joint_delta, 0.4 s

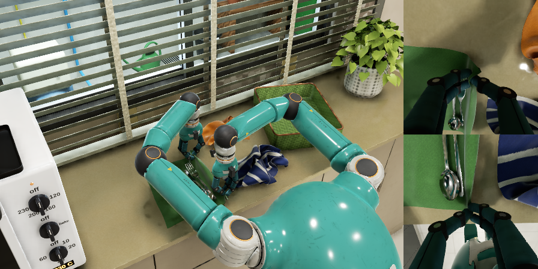R joints 131 29 -71 103 -75 93 12, 358 90 51, 0 -1 -100, 4 -100 1, 0, tips 0 -7 145, 12 5 146, -12 5 147. L joints 129 50 -84 79 106 -91 146, 579 91 48, 0 -1 -100, 0 -100 1, 0, tips 0 7 143, 12 -7 145, -12 -6 145. Torso joints 362. Base. Camera -439 632 1055, 68 -39 -62, -51 -86 -1

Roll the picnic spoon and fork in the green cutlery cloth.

R502495500494500500502500t500512494i500492496m500491496 L500505501503500498498500t500496498i500505498m500503499
